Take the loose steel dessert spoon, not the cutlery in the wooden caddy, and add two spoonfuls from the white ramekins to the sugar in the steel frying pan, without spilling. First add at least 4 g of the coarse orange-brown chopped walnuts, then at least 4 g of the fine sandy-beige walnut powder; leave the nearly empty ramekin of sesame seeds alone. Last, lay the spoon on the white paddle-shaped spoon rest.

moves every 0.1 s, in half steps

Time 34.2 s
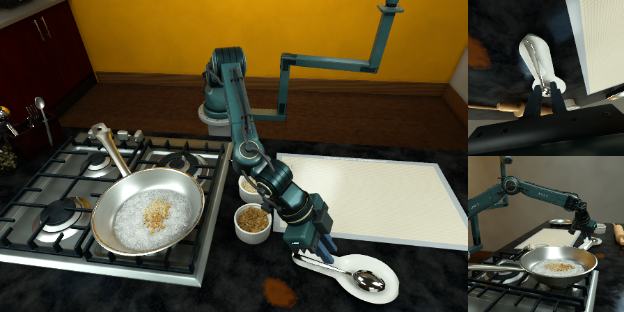C541 R547638333555581481542493590018

R486432539500500500540
R483428547500500500540
R481426548500500500540
R483430547500500500540
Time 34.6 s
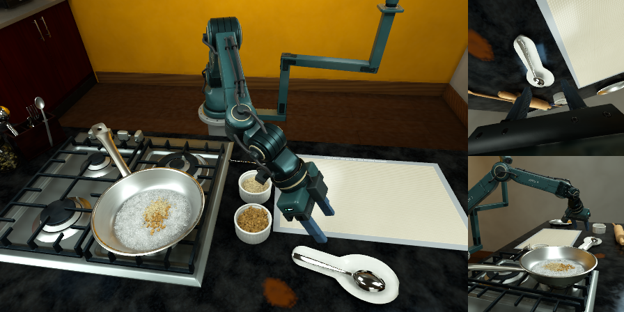C541 R545625340555581480542494590058

R484444540500500500540
R490462528501498502540
R495480515501498502521
hold
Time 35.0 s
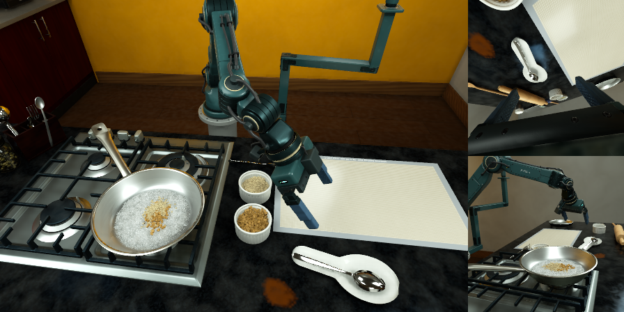C541 R542615347554582480542494591110

hold
hold
hold
hold
